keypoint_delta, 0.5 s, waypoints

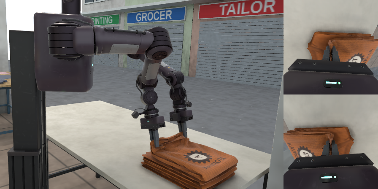R 79 412 1073, 18 96 -19, -65 27 71, 7. L 226 410 1210, 18 96 -19, 65 -26 -71, 7. Base. Camera 524, 1 18 98, 100 -5 0

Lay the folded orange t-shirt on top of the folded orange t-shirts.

R486524515508495491514496484 L486524515508494492514495485 B500500500
